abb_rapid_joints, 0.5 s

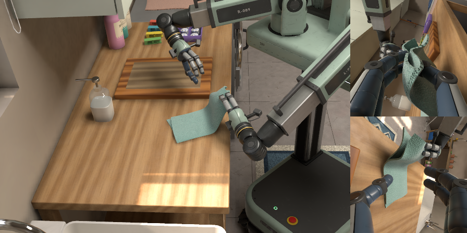R joints 40 81 48 50 -110 -112, 440 -270 133, 13 84 -54, 16 52 84, 52, tips 0 -35 146, 12 33 147, -12 33 147. L joints -8 60 128 89 -106 -107, 437 -124 100, -37 -92 12, -24 -3 -97, 3, tips 0 13 146, 12 -7 148, -12 -8 147. Torso joints 710. Camera 1302 800 1051, -45 -64 -62, -77 63 -9
T_ROB_R: MoveAbsJ [40.1,80.8,47.9,50.1,-110.2,-112.0], vmax, fine, tool0;
T_ROB_R: g_MoveTo 51.9;
T_ROB_R: Set_thumb [0.0,-35.5,145.5];
T_ROB_R: Set_index [11.5,33.5,146.6];
T_ROB_R: Set_middle [-11.5,33.5,146.7];
T_ROB_L: MoveAbsJ [-7.7,60.5,127.9,89.3,-105.8,-106.8], vmax, fine, tool0;
T_ROB_L: g_MoveTo 2.8;
T_ROB_L: Set_thumb [0.0,12.5,146.4];
T_ROB_L: Set_index [11.5,-7.1,147.8];
T_ROB_L: Set_middle [-11.5,-7.7,147.1];
Set_torso [710.2];

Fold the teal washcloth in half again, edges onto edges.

T_ROB_R: MoveAbsJ [41.3,75.6,38.7,54.2,-111.8,-99.6], vmax, fine, tool0;
T_ROB_R: g_MoveTo 64.3;
T_ROB_R: Set_thumb [0.0,-41.5,145.3];
T_ROB_R: Set_index [11.5,40.1,146.4];
T_ROB_R: Set_middle [-11.5,39.6,146.5];
T_ROB_L: MoveAbsJ [-8.4,61.3,135.7,89.9,-104.8,-102.7], vmax, fine, tool0;
T_ROB_L: g_MoveTo 0.0;
T_ROB_L: Set_thumb [0.0,-1.3,140.6];
T_ROB_L: Set_index [11.5,4.2,142.7];
T_ROB_L: Set_middle [-11.5,2.5,142.5];
